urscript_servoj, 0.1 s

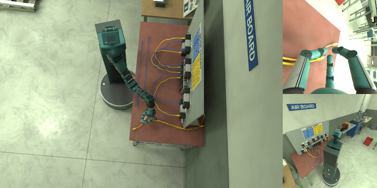R joints -27 32 91 -16 -84 120, 622 123 78, 47 -60 -65, -49 -79 38, 16, tips 0 -17 152, 14 8 153, -14 8 153. Torso joints 593. Base. Camera 973 -48 2122, -29 10 -95, 25 97 3
servoj([-0.4765, 0.5650, 1.5910, -0.2741, -1.4657, 2.0957])
rq_move(228)
set_thumb([0.000, -0.017, 0.152])
set_index([0.014, 0.008, 0.153])
set_middle([-0.014, 0.008, 0.153])
set_torso([0.593])
set_base([0.000, 0.000, 0.0000])

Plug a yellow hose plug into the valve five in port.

servoj([-0.4623, 0.6151, 1.4698, -0.3532, -1.4315, 2.2326])
rq_move(227)
set_thumb([0.000, -0.017, 0.153])
set_index([0.013, 0.008, 0.153])
set_middle([-0.015, 0.008, 0.153])
set_base([0.000, 0.000, 0.0004])
